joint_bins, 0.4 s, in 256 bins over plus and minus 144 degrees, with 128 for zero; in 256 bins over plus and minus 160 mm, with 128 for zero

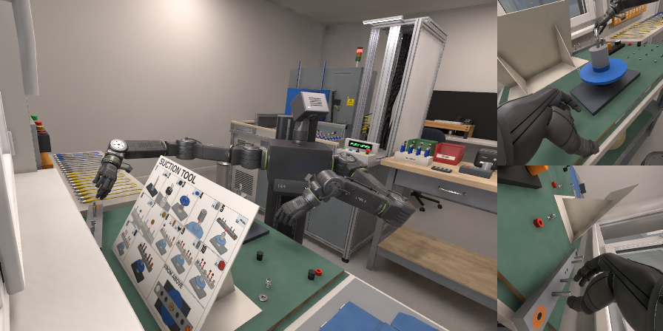R joints 89 101 -85 58 140 -61 -107, 388 -722 889, 51 -32 -80, 73 65 21, 24, tips 13 21 104, 19 58 105, 5 58 105, -8 34 55, -18 33 50. L joints 73 25 -65 110 86 -69 27, 409 -74 867, -34 -19 -92, -50 87 0, 38, tips 13 -5 105, 13 -73 105, 5 -37 62, -9 -34 55, -18 -32 50. Torso joints 540. Base. Camera 1202 -182 1273, -96 -3 -27, -5 100 8

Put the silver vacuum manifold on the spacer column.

128 128 132 128 125 126 131 76 128 128 128 128 128 128 128 128 128 128 128 128 128 128 128 128 128 128 128 128 128 128 120 128 128 128 128 128 128 128 128 128 128 128 128 128 128 128 128 128 128 128
